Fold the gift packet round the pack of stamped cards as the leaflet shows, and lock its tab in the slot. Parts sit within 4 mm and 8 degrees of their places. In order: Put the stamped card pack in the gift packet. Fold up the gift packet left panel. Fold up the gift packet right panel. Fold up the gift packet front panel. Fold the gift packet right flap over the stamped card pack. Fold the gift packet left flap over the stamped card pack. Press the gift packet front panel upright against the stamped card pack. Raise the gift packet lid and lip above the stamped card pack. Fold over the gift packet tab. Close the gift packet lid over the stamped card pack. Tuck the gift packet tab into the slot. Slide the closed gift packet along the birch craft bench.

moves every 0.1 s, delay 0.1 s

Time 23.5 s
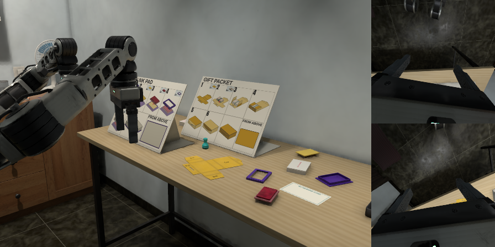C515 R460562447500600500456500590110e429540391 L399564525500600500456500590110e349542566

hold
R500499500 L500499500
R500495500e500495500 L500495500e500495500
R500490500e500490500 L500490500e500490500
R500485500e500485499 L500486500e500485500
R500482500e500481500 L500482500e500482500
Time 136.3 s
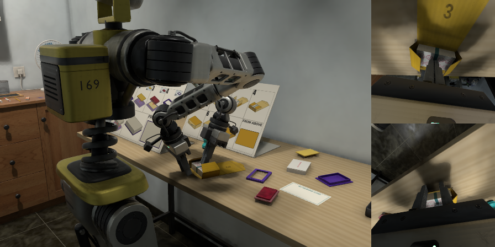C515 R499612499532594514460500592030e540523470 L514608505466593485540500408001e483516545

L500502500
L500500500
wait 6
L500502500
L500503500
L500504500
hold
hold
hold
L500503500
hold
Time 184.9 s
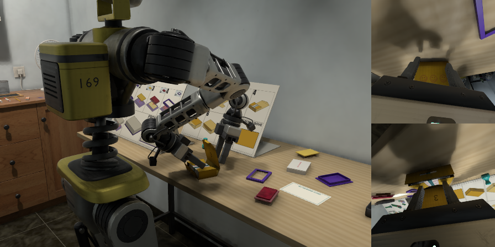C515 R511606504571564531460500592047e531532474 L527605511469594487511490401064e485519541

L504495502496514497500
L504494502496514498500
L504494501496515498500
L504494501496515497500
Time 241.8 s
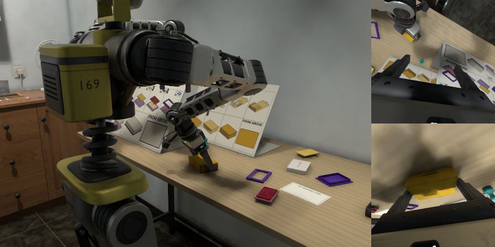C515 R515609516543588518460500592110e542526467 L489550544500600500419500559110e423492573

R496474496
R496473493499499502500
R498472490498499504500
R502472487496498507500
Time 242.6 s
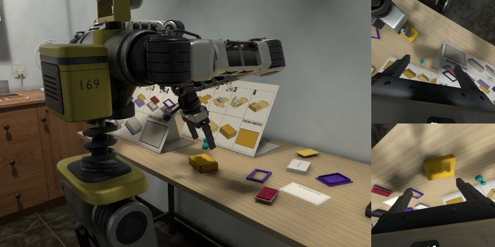C515 R515586506528595514456500590110e554511454 L489550544500600500419500559110e423492573

R512474477495498508500
R513476475496498507500
R514477473497498506500
R515478473497499506500
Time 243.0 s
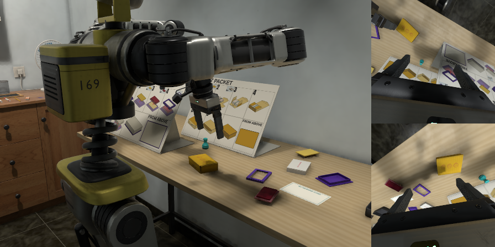C515 R519576498518598509453501588110e560507443 L489550544500600500419500559110e423492573

R515479474497499506500
R514480475496499505500
R513481476496499505500
R512482478497498505500
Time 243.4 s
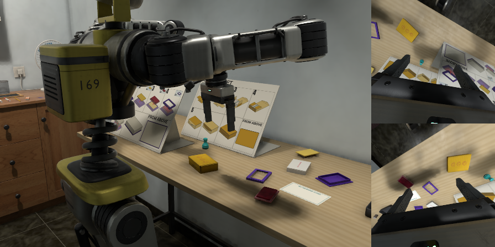C515 R526566485508600504451500587110e564502423 L489550544500600500419500559110e423492573

R512483479498498505500
R511484481498499504500
R509486484497500503500
R506492490498500502500
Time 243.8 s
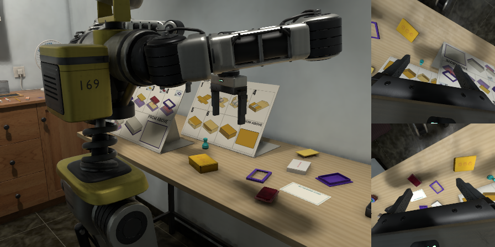C515 R531558476502600501449500586110e565501412 L489550544500600500419500559110e423492573

R503497496
hold
hold
hold
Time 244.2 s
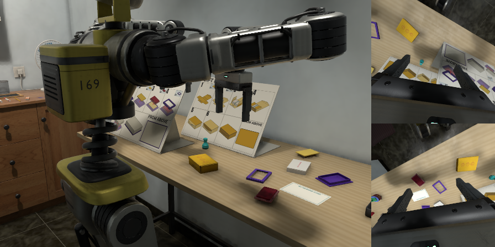C515 R532557475500600500449500586110e565501410 L489550544500600500419500559110e423492573

hold
hold
hold
hold
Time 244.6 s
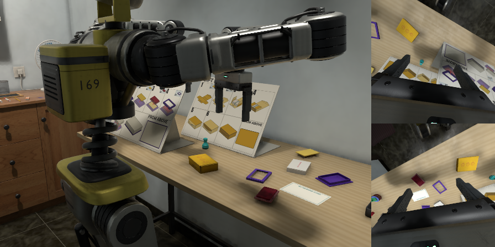C515 R532557475500600500449500586110e565501410 L489550544500600500419500559110e423492573

hold
hold
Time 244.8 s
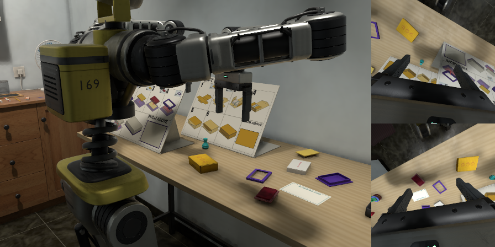C515 R532557475500600500449500586110e565501410 L489550544500600500419500559110e423492573

hold
hold
hold
hold
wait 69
done
